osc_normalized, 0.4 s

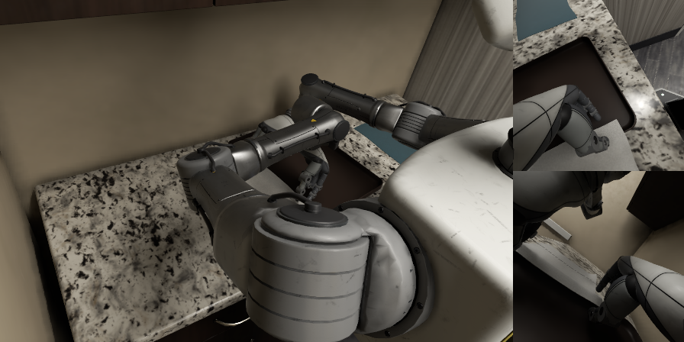R 672 -119 37, -5 55 -83, -12 82 55, 20, tips 14 26 134, 16 76 135, 7 47 80, -11 44 71. L 480 -149 40, -29 49 -82, -12 83 54, 20, tips 14 -26 134, 16 -76 136, 7 -47 80, -11 -44 71. Camera -47 414 766, 61 -45 -66, -51 -85 11

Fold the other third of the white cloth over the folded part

[-0.001, -0.002, -0.005, 0.000, 0.000, 0.000, 0.62, 0.000, 0.000, 0.000, 0.000, 0.000, 0.000, 0.000, 0.000, 0.000, 0.000, 0.000, 0.000, -0.002, -0.002, -0.002, 0.006, 0.008, 0.001, 0.62, 0.000, 0.000, 0.000, 0.000, 0.000, 0.000, 0.000, 0.000, 0.000, 0.000, 0.000, 0.000]
